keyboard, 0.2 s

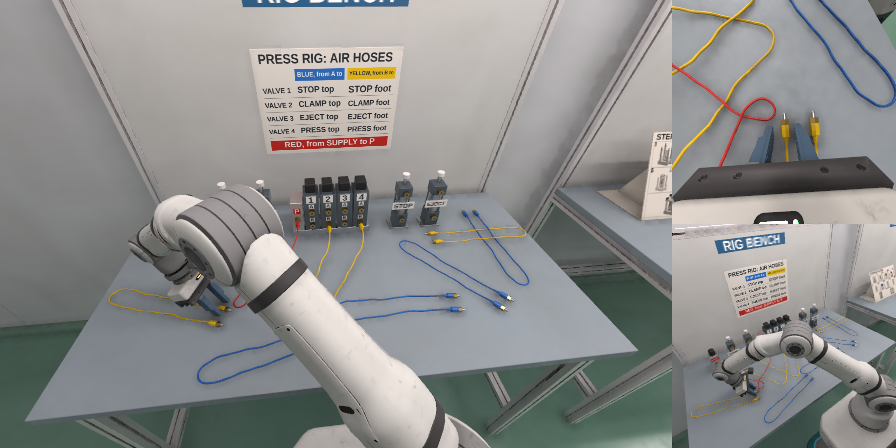R -295 613 410, 41 91 -8, -19 0 -98, 28. Base. Head -6 40. Camera 1431, 0 64 77, 100 0 0

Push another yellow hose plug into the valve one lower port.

> d1 f3 e1
